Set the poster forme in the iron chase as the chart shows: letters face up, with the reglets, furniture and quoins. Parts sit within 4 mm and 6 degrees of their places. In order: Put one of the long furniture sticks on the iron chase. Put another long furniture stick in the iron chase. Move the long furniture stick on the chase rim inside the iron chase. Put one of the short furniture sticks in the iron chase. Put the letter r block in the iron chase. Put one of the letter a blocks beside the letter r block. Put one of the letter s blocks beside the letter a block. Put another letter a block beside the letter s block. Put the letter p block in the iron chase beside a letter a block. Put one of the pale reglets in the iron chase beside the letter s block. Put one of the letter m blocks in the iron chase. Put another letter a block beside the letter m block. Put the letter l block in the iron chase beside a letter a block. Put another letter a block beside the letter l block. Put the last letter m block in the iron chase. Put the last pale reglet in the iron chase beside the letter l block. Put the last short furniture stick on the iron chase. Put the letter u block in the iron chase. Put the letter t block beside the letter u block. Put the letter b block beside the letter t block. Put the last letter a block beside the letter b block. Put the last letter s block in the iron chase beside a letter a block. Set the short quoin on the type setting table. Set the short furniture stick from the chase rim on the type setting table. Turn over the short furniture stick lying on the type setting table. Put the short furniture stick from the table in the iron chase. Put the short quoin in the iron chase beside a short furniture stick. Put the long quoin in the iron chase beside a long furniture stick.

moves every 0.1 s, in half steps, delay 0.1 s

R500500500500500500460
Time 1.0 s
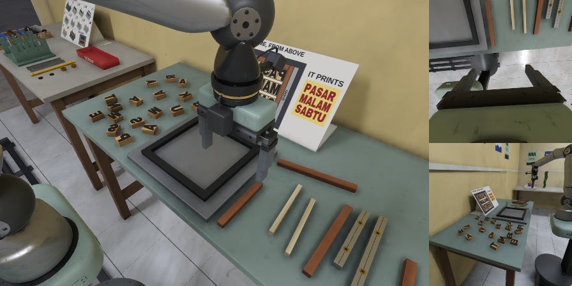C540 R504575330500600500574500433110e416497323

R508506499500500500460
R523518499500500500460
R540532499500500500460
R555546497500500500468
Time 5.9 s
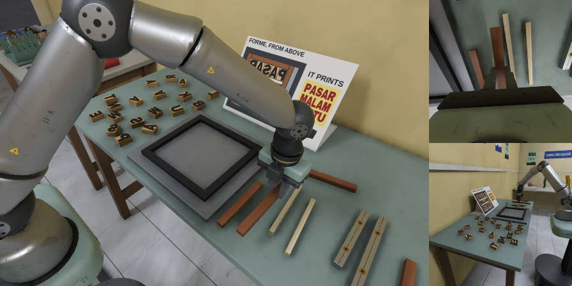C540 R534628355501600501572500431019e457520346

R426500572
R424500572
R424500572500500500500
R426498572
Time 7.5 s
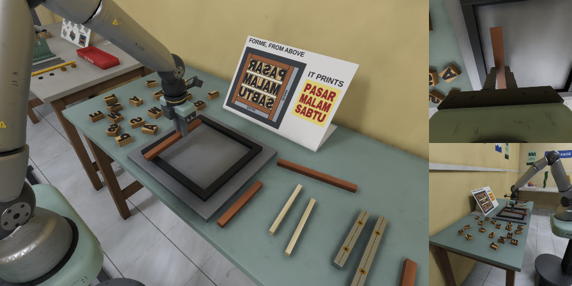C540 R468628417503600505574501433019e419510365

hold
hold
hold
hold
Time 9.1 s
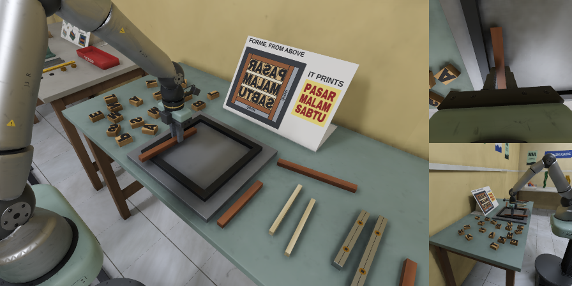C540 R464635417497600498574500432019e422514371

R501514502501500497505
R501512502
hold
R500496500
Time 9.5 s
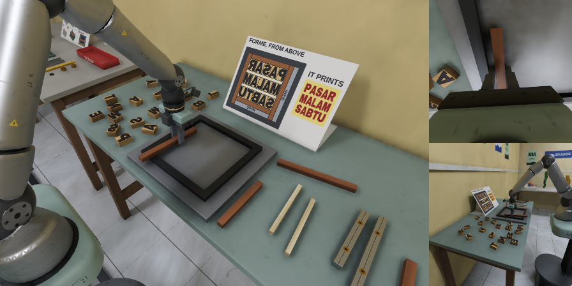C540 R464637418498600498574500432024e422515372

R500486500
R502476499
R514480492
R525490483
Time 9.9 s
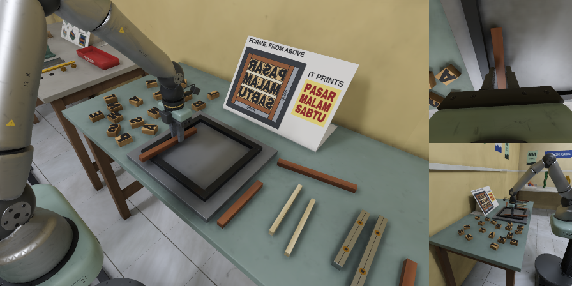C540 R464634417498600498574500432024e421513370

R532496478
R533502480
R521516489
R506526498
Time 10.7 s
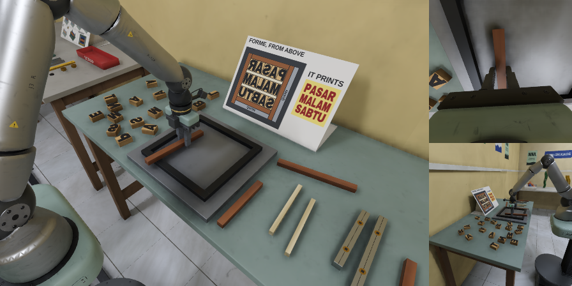C540 R469637415498600498574500432024e424515371

hold
hold
R506500493
R509496490
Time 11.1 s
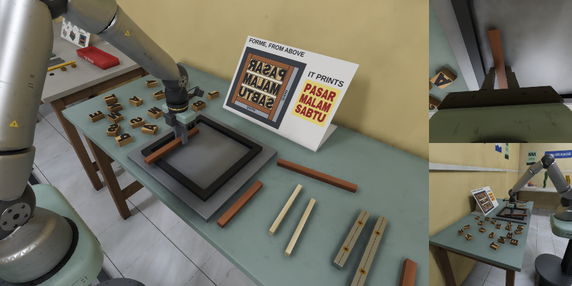C540 R467637417498600498574500432024e423515371

R506480493
R506466498
R525470492500510500500
R551484483500520500500
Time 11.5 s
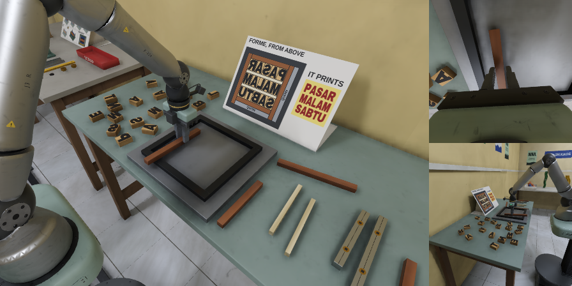C540 R469633415498600498574500432024e423513369

R574494476502528499500
R587498471502532499508
R590498472500534500500
R592498476500534500500
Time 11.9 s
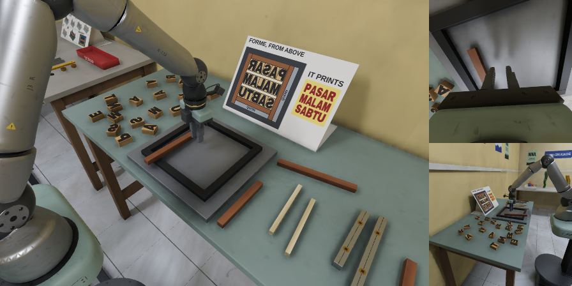C540 R484630410499600500559501419029e429515368

R593500473500534500500
R594502470499534498500
R590502472499534498500e542534513
R588502473501534497500
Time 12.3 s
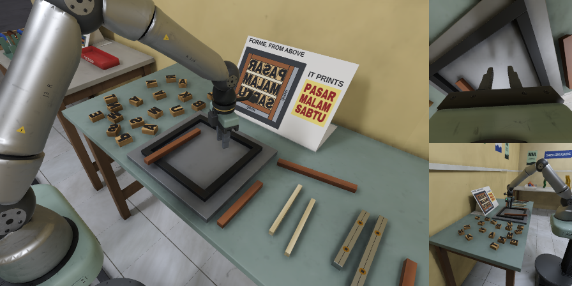C540 R505630404498600500535500406032e439521370

R590502472501536497500
R591502469500536500500
R591502469500534500500
R589502468502534499500
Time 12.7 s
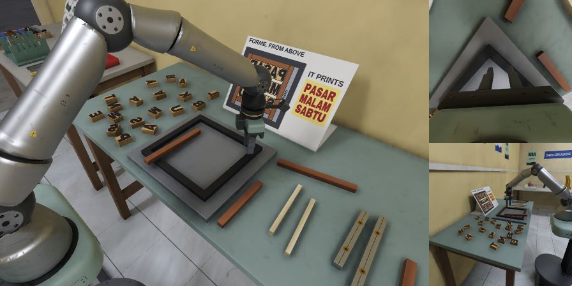C540 R525631398499600500508500400032e450530371

R589500468501534497500
R591498469499534498500
R591502469500534500500
R591506469502534499500
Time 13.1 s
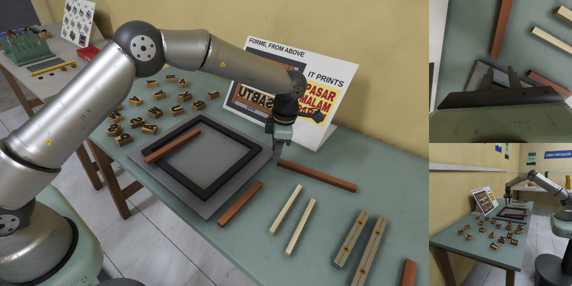C540 R545630391499600500481500402032e464542369

R586510473501532497500
R573512479501528497500
R552516485502520499500
R532518489500514500500
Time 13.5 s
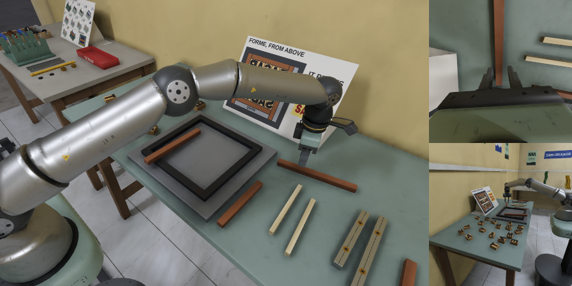C540 R564632386500600500458500409032e478561362

R516512496
hold
hold
hold
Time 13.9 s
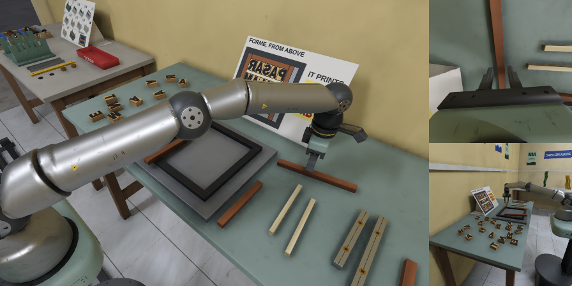C540 R569635384500600500452500412032e483570358

R502514499501502497500
R505526496
R503532497500502500500
R499532498
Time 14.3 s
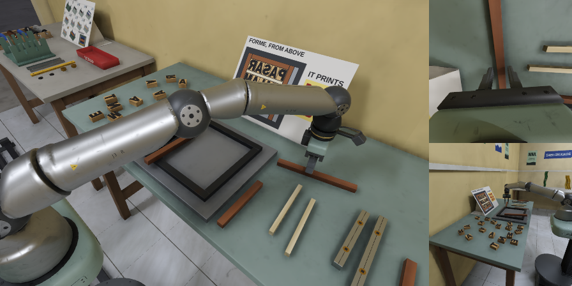C540 R569638384501600501451501413032e482570359

R500520500
R500506500500500500477
hold
hold
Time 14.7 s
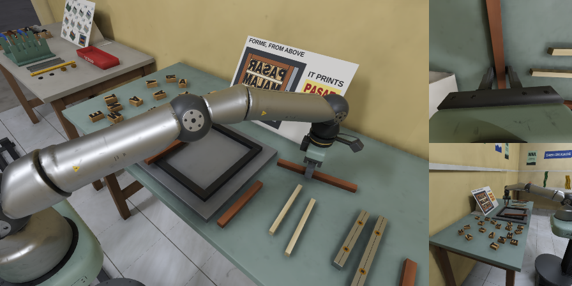C540 R569642384500600501451501413020e483572359

hold
R500496500
R500480500
R497462499
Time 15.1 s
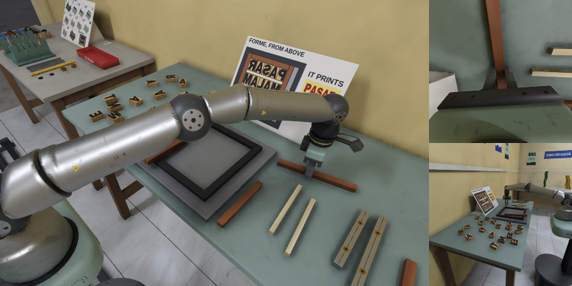C540 R569642384500600501451501413019e483572359

R485450500500498500500
R467448503500494500500
R441456505499474498500
R419470503499452498500e427388534
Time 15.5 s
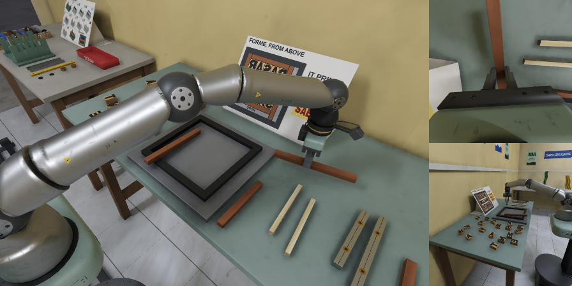C540 R564631384501600501455501411019e479561361

R401482506502442499500
R389490504500436500500
R386496501499434498500
R387500503499434498500
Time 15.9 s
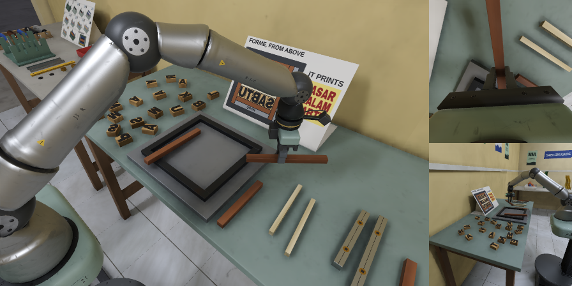C540 R541628385502600503500503400019e461536365

R388502505499434498500
R388502507499436498500
R394502505499440498500
R405504504499444498500
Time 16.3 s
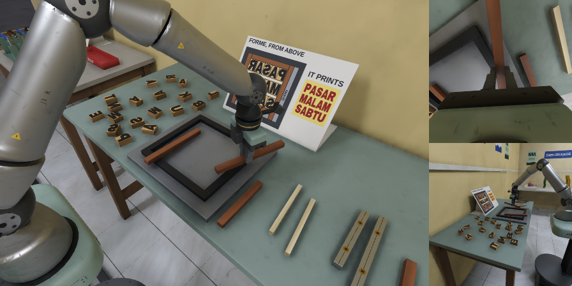C540 R516628385503600504549502413019e446519360

R428510504499456498500
R451516503499468498500
R475512502500480500500
R492504501
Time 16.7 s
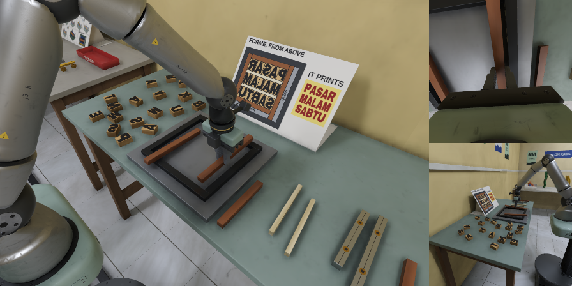C540 R502631386504600504574500432019e438512356

hold
hold
R499512498
R499522498500502500500
R495516493
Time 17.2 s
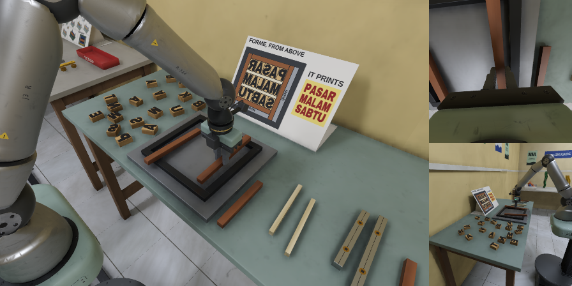C540 R501632386503600505574501433019e438512356

R491504489498500501500
R493500492496500502500
R494506496493500505500
R497510497494500507500
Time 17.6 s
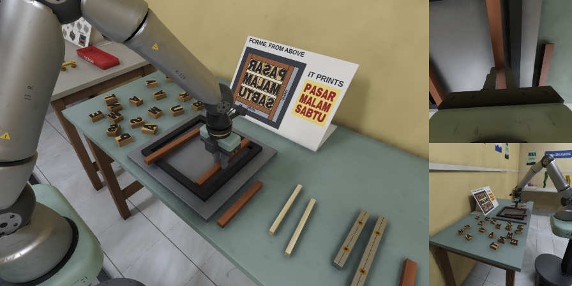C540 R500634385503600504574500433019e439512356

R499512498496500506500
R499512498497500503500
R500514500
R500510500
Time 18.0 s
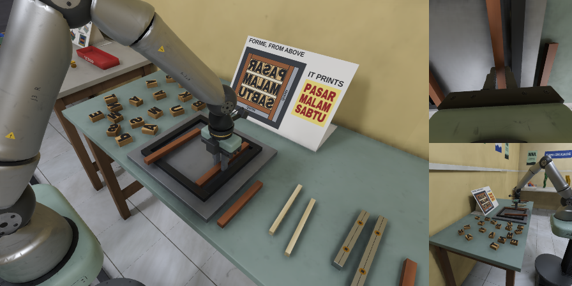C540 R500636385499600500574501433019e441515358

R502504499500500500514
R500502500500500500505
hold
hold
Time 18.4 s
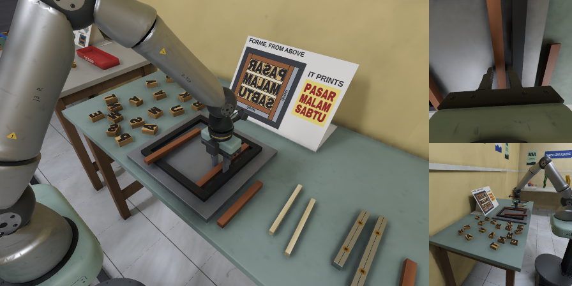C540 R500637385499600500574501433027e441515359

R500496500
R500474500
R500450500
R489444505498500501500
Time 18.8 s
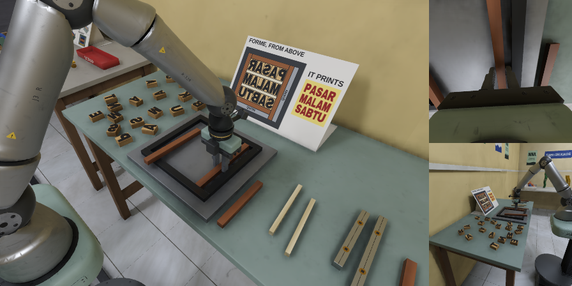C540 R500635385499600500574501433024e440514358

R473452513
R450466527497498503500
R431478537497498503508
R420490541497498503500
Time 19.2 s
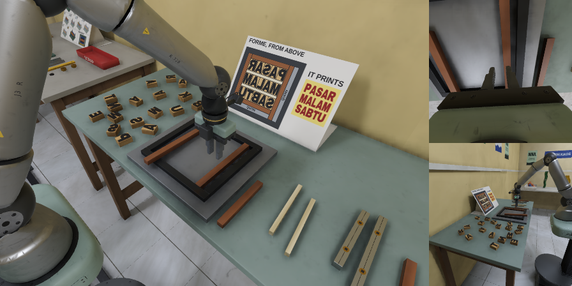C540 R494625388498600499574500433024e433509355

R417498540497498503500
R417500540497498503500
R420500541497498503500
R426500537497498503500
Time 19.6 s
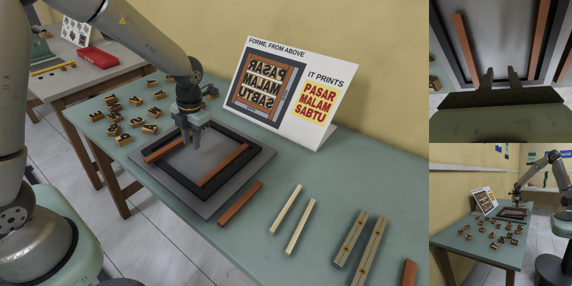C540 R476623397497600497575500434032e424506356

R435502531497498503500
R448506526
R464508517498498501500
R481504508
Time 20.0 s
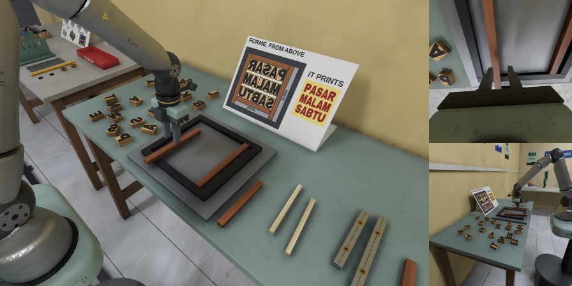C540 R461624404495600495576500435032e418505357

hold
R500500500
hold
R501502502
R503514503501502502500
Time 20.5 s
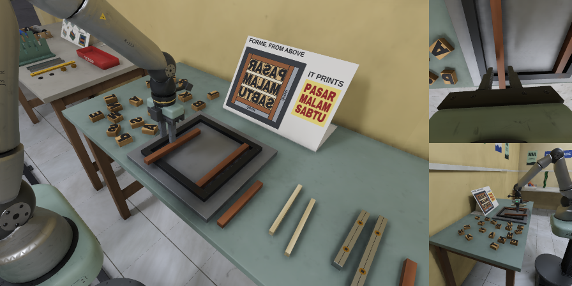C540 R459625405495600494577500436032e418505358

R503530503
R503542501500502500500
R500544500e508518531
R500530500
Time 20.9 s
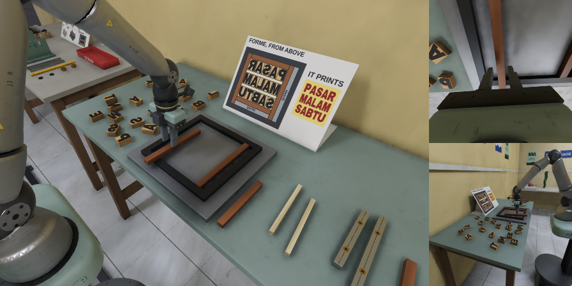C540 R459630405494600494576501435032e420508361

R500512500
hold
hold
R500498500500500500477
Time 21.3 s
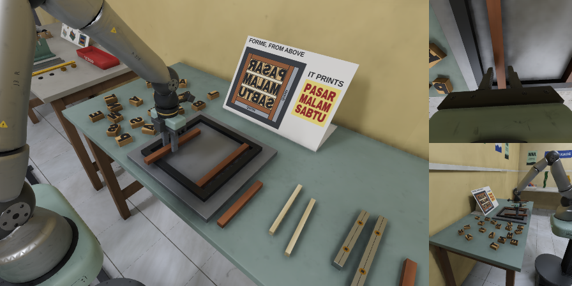C540 R459635405494600494576501435032e420509364

hold
R500500500
hold
R500498500
R500480500
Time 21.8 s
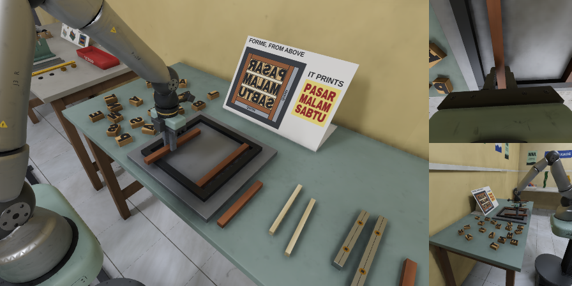C540 R459634405494600494576501435019e420509364

R503466503
R509476518503500497500
R516492534508502493500
R519500546511502491500
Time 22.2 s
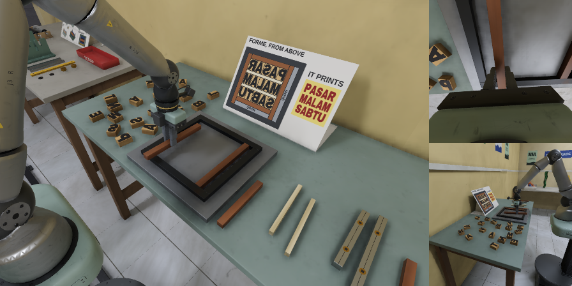C540 R460630407495600495576501435019e419508362

R520500548511502491500
R519504540510502492500
R513506527506502493500
R508504514505502496500
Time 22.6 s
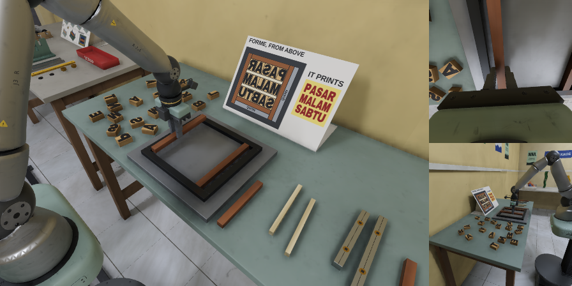C540 R464630417502600503575501433019e420510365

hold
hold
hold
R497510499498500501500
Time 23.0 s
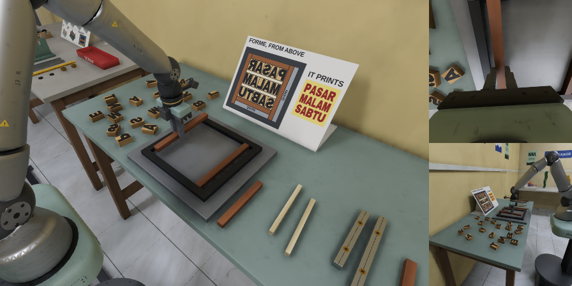C540 R465631418503600505574501433019e420510366

R495520498
R493518494
R492508490
R493504494496500502500
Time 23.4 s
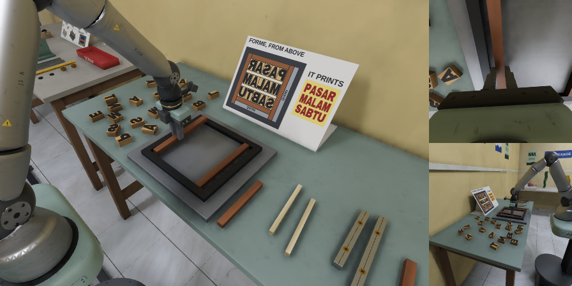C540 R464634418503600504574500433019e420511367

R495506498493500505500
R497508497494500507500
R497508499496502506500
R499512498
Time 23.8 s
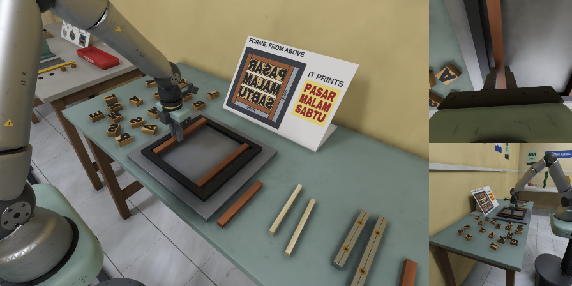C540 R464635417501600501574500433019e421512369

R499514498498500501500
R499510498
R497504499500500500514
R497502499500500500505
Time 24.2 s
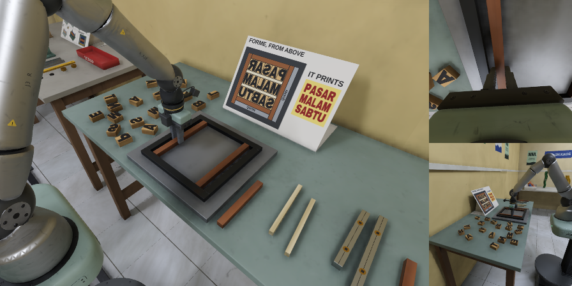C540 R464637417500600500574500432019e422514370

R498498501
R498486501
R504474498
R514478492
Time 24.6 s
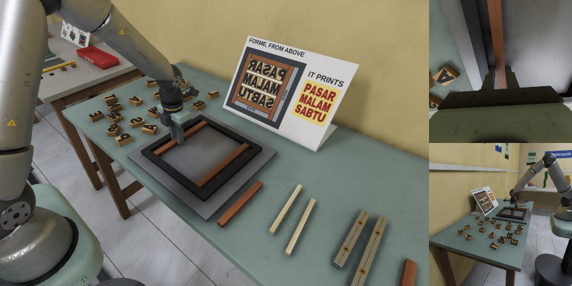C540 R464636417500600500574500432024e422513370

R526490485
R535498479
R534506477
R520518485
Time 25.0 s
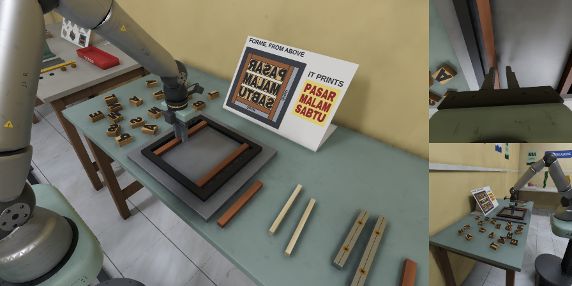C540 R469633414500600500574500432024e423512367

R506526498
R489518511
R482506518
R482500518
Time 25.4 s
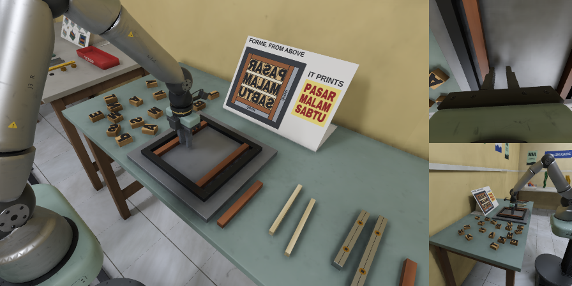C540 R471637413499600500574500432024e426514369

R486500512
R492500506
hold
R501500497
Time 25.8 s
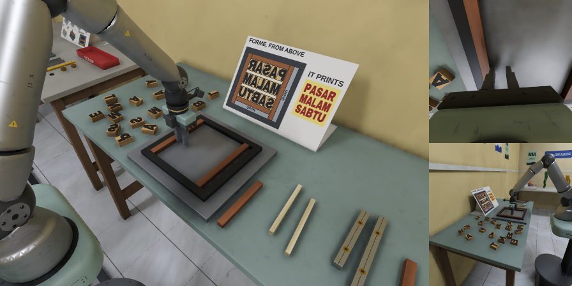C540 R468637416500600500574500432023e424514370

R504496494
R504478494
R505462491
R516468476
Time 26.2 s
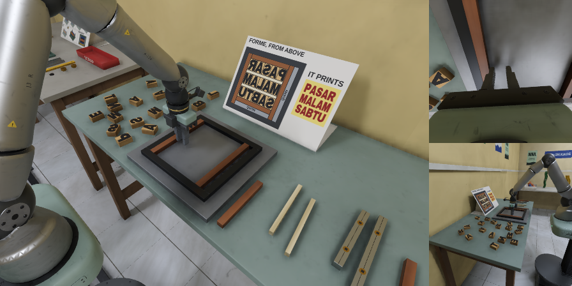C540 R469635415500600500574500432024e424513369

R532484457
R547494440
R554500426500498500508
R556502421
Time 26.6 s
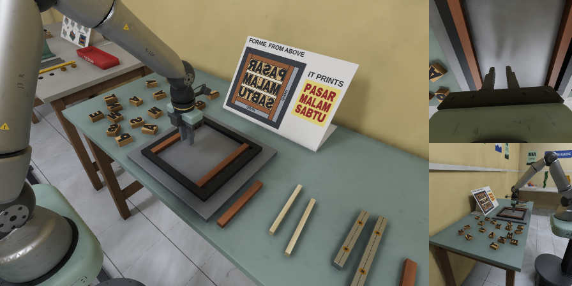C540 R475630406500600500574500432024e426510363

R556500421
R559500422
R560500424
R559500422
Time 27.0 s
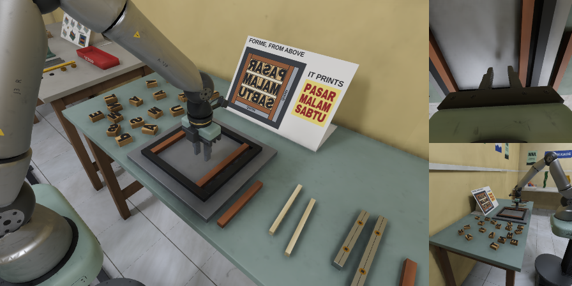C540 R488631388500600500574501433032e432509356

R557500418e528504478
R559502417
R559502422
R554504426500500500500
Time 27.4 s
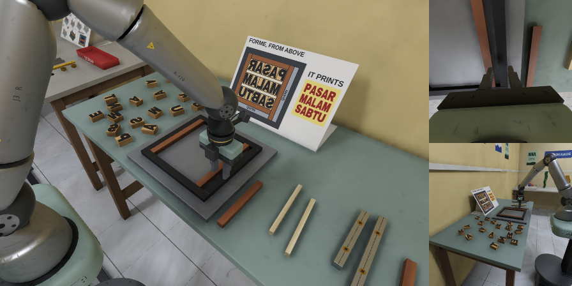C540 R502631371500600500574501433032e439510350

R547508435
R534514451
R520518470
R508514488
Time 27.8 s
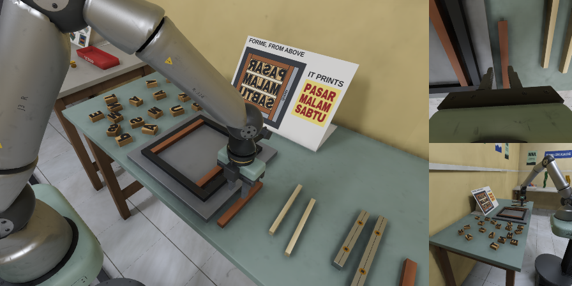C540 R512633356499600501574501433032e447512345

R503504497
hold
hold
R497516499
